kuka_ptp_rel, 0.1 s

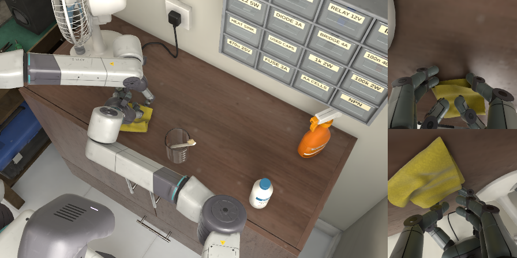R joints 81 -17 -94 74 24 -73 15, 600 309 848, 67 26 -69, -5 95 31, 11, tips 0 -14 145, 12 14 146, -12 13 146. L joints 117 51 -117 101 95 -73 144, 633 313 817, -1 1 -100, 12 -99 -1, 51, tips 0 34 146, 12 -33 147, -12 -33 147. Torso joints 170. Camera 118 -215 1950, 41 25 -88, 53 -85 1

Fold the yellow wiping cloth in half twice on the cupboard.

R: PTP_REL {A1 -0.31, A2 -0.11, A3 -0.23, A4 -0.56, A5 -0.23, A6 0.61, A7 0.06}
R: GRIP(7.8)
L: GRIP(48.9)
